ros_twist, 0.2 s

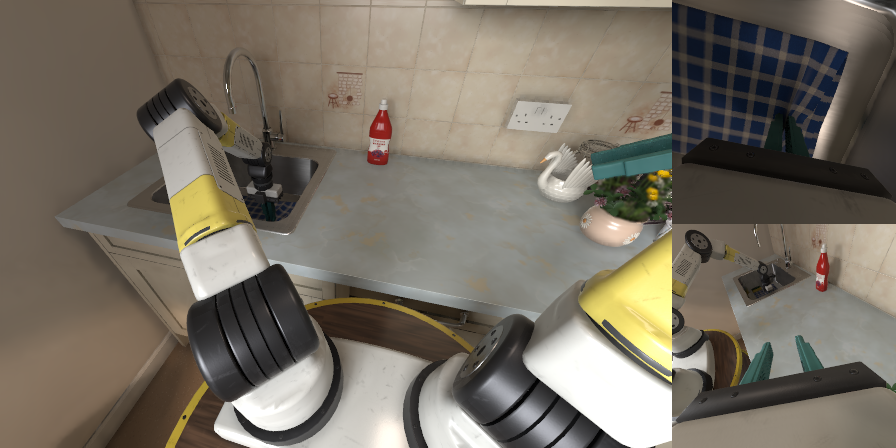R 453 -316 1180, 28 77 -57, 94 -34 -1, 40. L 635 444 758, 1 0 -100, 0 -100 0, 8. Head 14 41. Camera -54 21 1409, 73 18 -66, 24 -97 0

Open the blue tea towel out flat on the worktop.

right_twist: {linear: {x: 0.000, y: 0.000, z: 0.000}, angular: {x: 0.00, y: 0.00, z: 0.00}}
right_gripper: {position: 0.040}
left_twist: {linear: {x: 0.000, y: 0.000, z: 0.000}, angular: {x: 0.00, y: 0.00, z: 0.00}}
left_gripper: {position: 0.009}
head: {pan: 0.00, tilt: 0.00}
